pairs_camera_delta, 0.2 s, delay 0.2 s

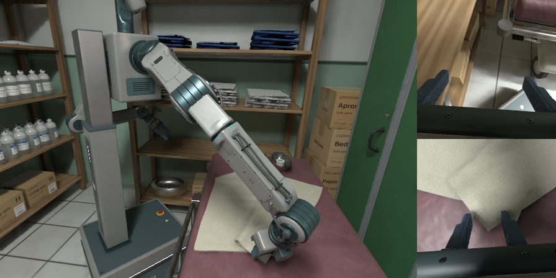R 152 310 622, -16 67 72, 95 -8 29, 42. L -264 -25 1452, 71 67 22, -1 33 -94, 110. Camera 1199, 2 -94 -33

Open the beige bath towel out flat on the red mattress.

R: position x=-1 y=+13 z=+8 rotation rx=+0.0 ry=+2.7 rz=+0.9 | L: position x=+0 y=+0 z=+0 rotation rx=-0.1 ry=+0.0 rz=+0.0
